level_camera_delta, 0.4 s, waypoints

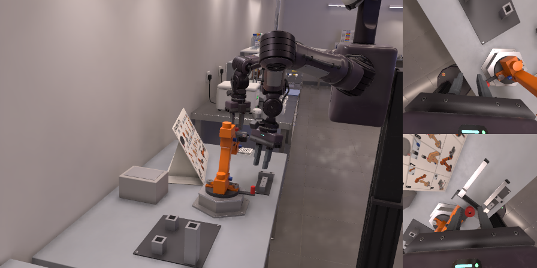R 177 460 1647, -1 100 -3, 88 3 48, 36. L 231 483 1250, -14 98 -11, -63 0 78, 32. Base. Camera 1525, 1 29 96, 100 -4 0

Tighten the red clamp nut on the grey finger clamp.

R500500501501444502500 L500500500 B500500500
